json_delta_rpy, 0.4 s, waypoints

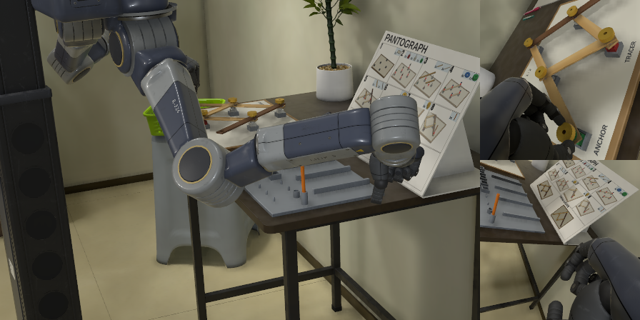R 359 -522 134, 6 30 -95, 70 67 26, 16, tips 18 25 107, 17 68 108, 6 43 74, -10 40 66, -22 39 60. L 438 522 68, 3 -1 -100, -68 73 -3, 10, tips 15 -31 124, 15 -66 125, 6 -45 69, -10 -42 62, -21 -41 56. Base. Camera -366 -1539 629, 40 86 -33, 90 -44 -6

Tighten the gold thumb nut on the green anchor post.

{"right": {"position": {"x": 0.2, "y": -0.8, "z": -0.6}, "rotation": {"roll": -0.2, "pitch": 0.0, "yaw": 0.0}, "grip": 0.17, "thumb": {"thumb_x": -0.1, "thumb_y": -0.1, "thumb_z": 0.0}, "index": {"index_x": 0.0, "index_y": 0.0, "index_z": -0.1}, "middle": {"middle_x": 0.0, "middle_y": 0.0, "middle_z": 0.1}, "ring": {"ring_x": 0.0, "ring_y": -0.1, "ring_z": -0.7}, "little": {"little_x": 0.5, "little_y": 0.7, "little_z": -0.4}}, "left": {"position": {"x": 0.0, "y": -0.5, "z": 0.5}, "grip": 0.00, "thumb": {"thumb_x": -6.3, "thumb_y": -13.4, "thumb_z": -2.5}, "index": {"index_x": 6.7, "index_y": 13.2, "index_z": -3.4}, "middle": {"middle_x": -0.1, "middle_y": -0.1, "middle_z": -1.2}, "ring": {"ring_x": -0.1, "ring_y": 0.1, "ring_z": -0.4}, "little": {"little_x": 0.0, "little_y": -0.1, "little_z": -0.4}}, "base": {"forward": -0.1, "left": 0.5, "turn_left": 0.0}}
